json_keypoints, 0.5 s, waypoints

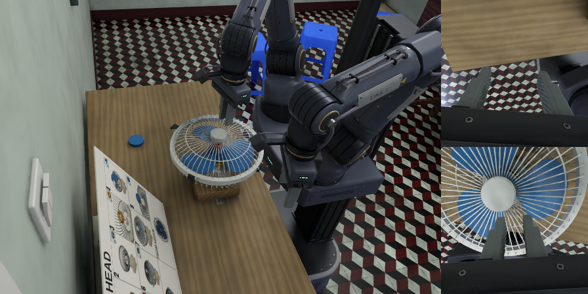R 349 69 1034, 5 3 -100, 27 -96 -2, 20. L 301 362 1070, 0 0 -100, -24 -97 0, 55. Base. Camera 623 794 1678, -25 -67 -70, -96 27 9
{"right": {"points": [343.7, 64.6, 1153.5, 344.1, 87.9, 1034.1, 354.7, 49.7, 1033.3]}, "left": {"points": [301.5, 362.2, 1190.2, 292.2, 325.5, 1070.3, 310.6, 398.5, 1070.1]}, "base": [0.0, 0.0, 0.000]}

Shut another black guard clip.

{"right": {"points": [286.6, 4.7, 1145.6, 292.3, 25.5, 1027.0, 304.4, 6.7, 1026.4]}, "left": {"points": [301.4, 362.0, 1190.3, 292.1, 325.4, 1070.4, 310.5, 398.4, 1070.3]}}
